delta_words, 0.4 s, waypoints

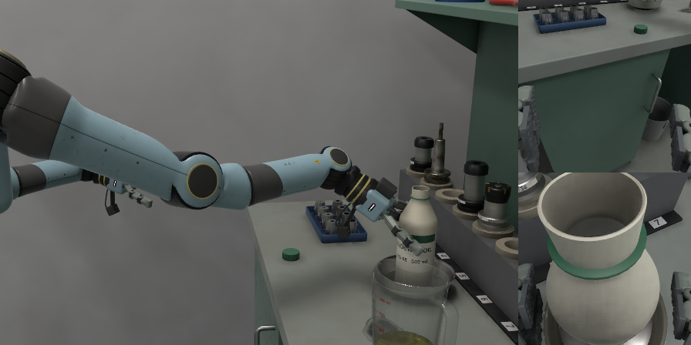R 321 490 1154, 79 56 -25, -31 0 -95, 104. L -238 530 1525, 91 25 -32, -34 0 -94, 104. Camera 599, 0 29 96, 100 0 0

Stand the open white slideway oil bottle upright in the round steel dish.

R left 17 up 5 away 6 tipaway 0 L right 0
